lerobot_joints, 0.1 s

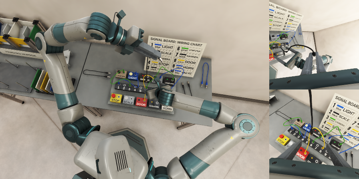R joints 107 28 -92 131 -106 67 -116, 515 28 255, 40 41 -82, 72 -70 0, 100. L joints 125 43 -71 107 -61 65 -79, 506 45 611, 35 -74 -57, 19 -54 82, 13. Torso joints 713. Base. Camera 150 -53 1157, 30 17 -94, 49 -87 0
{"right_j1.pos": 106.7, "right_j2.pos": 28.4, "right_j3.pos": -91.9, "right_j4.pos": 131.3, "right_j5.pos": -106.1, "right_j6.pos": 67.0, "right_j7.pos": -115.9, "right_grip.pos": 78, "left_j1.pos": 125.4, "left_j2.pos": 43.3, "left_j3.pos": -71.5, "left_j4.pos": 107.2, "left_j5.pos": -61.1, "left_j6.pos": 65.2, "left_j7.pos": -79.5, "left_grip.pos": 10, "t1.pos": 713.2, "forward.pos": 0.0, "left.pos": 0.0, "turn_left.pos": 0.0}

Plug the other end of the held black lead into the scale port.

{"right_j1.pos": 106.7, "right_j2.pos": 28.4, "right_j3.pos": -91.9, "right_j4.pos": 131.3, "right_j5.pos": -106.1, "right_j6.pos": 67.0, "right_j7.pos": -115.9, "right_grip.pos": 78, "left_j1.pos": 123.2, "left_j2.pos": 42.5, "left_j3.pos": -70.7, "left_j4.pos": 107.9, "left_j5.pos": -62.0, "left_j6.pos": 61.6, "left_j7.pos": -84.3, "left_grip.pos": 0, "t1.pos": 713.3, "forward.pos": 0.0, "left.pos": 0.0, "turn_left.pos": 0.0}
